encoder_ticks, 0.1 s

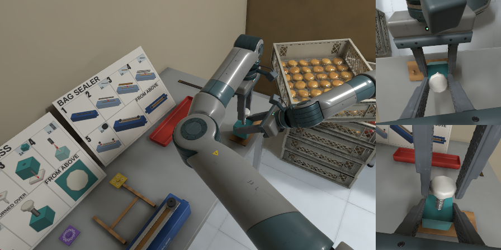R joints 72 32 -89 118 -156 68 -108, 682 -22 61, 73 33 -60, 41 -91 0, 57. L joints 89 8 -81 72 87 -98 -89, 679 -22 130, 0 0 -100, -46 89 0, 41. Torso joints 680. Camera 180 427 782, 63 -28 -72, -51 -85 -11
2873,2411,1037,3388,268,2817,822,57,3065,2135,1124,2867,3034,934,1039,41,680

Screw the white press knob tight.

2873,2411,1037,3388,268,2816,822,49,3065,2136,1124,2868,3033,934,1013,38,680
